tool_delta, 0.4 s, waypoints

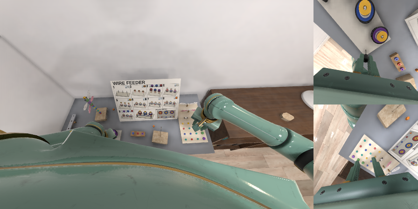R 218 528 186, 0 100 0, -80 0 60, 36. L -266 637 120, 0 100 0, 78 0 62, 13. Base. Head 12 59. Camera 721, 0 86 52, 100 0 0

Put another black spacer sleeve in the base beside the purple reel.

R500500500500500500499 L500500506500500500487 B500500500 E500500
